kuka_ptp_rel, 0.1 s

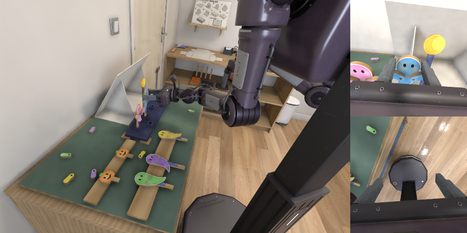R joints 0 1 -32 114 1 -114 32, 375 -37 1039, 0 0 -100, 0 -100 0, 110. L joints -9 -4 -9 82 65 0 14, 457 388 967, 53 82 -20, 84 -54 1, 51. Torso joints 923. Base. Camera -296 553 1383, 75 -33 -57, -33 -94 11

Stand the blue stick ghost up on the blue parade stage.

L: PTP_REL {A1 -0.10, A2 -0.04, A3 0.02, A4 -0.19, A5 -0.02, A6 0.17, A7 0.22}
L: GRIP(40.7)
